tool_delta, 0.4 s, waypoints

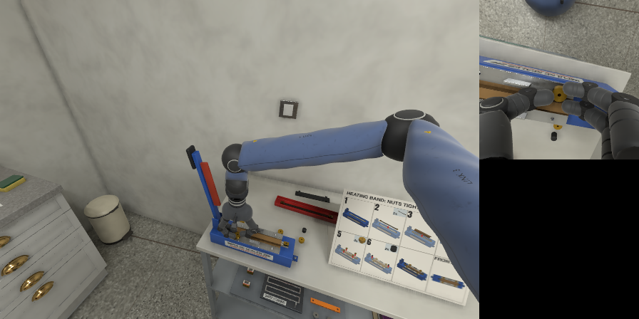R -9 682 513, 0 100 0, -98 0 19, 11, tips 0 -19 159, 15 14 160, -15 15 160. Camera 767, 0 54 84, 100 0 0

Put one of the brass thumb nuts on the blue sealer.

R500500501500500590489t500507497i500494497m500493495
